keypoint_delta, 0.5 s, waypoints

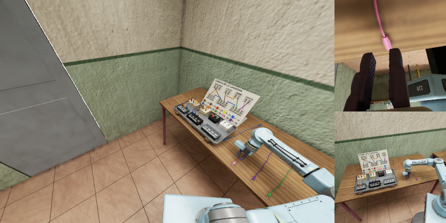R 476 693 357, -32 92 -22, 56 0 -83, 18. Base. Camera 743, 0 65 76, 100 0 0

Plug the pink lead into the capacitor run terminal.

R477524485502500499494500505 B500500500
